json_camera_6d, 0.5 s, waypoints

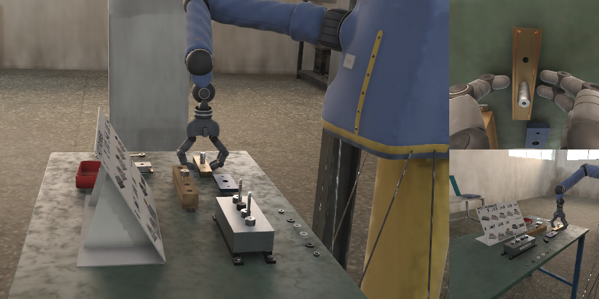R -76 64 1870, -3 96 27, 98 -3 21, 51, tips 0 -38 160, 15 37 161, -15 35 161. Base. Camera 604, 5 -96 -29
{"arm": {"position": [-0.076, 0.064, 1.870], "rotation": [-0.206, -0.271, 0.940, 0.978, -0.030, 0.206], "gripper": 0.051, "thumb": [0.000, -0.038, 0.160], "index": [0.015, 0.037, 0.161], "middle": [-0.015, 0.035, 0.161]}, "base": [0.000, 0.000, 0.000]}

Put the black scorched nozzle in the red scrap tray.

{"arm": {"position": [-0.074, 0.027, 1.858], "rotation": [-0.206, -0.271, 0.940, 0.978, -0.032, 0.205], "gripper": 0.047, "thumb": [0.000, -0.035, 0.159], "index": [0.015, 0.033, 0.161], "middle": [-0.015, 0.033, 0.160]}, "base": [0.000, 0.000, 0.000]}
